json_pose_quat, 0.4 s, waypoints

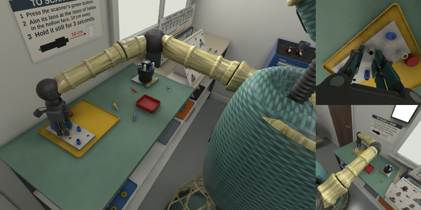R 807 183 47, 0 -1 -100, 57 -82 0, 30. Camera 214 503 743, 30 -69 -66, -87 -48 10
{"arm": {"position": [0.807, 0.183, 0.047], "rotation": [0.002, 0.954, 0.299, -0.003], "gripper": 0.030}}

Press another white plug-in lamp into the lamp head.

{"arm": {"position": [0.807, 0.183, 0.045], "rotation": [0.001, 0.955, 0.296, 0.001], "gripper": 0.000}}
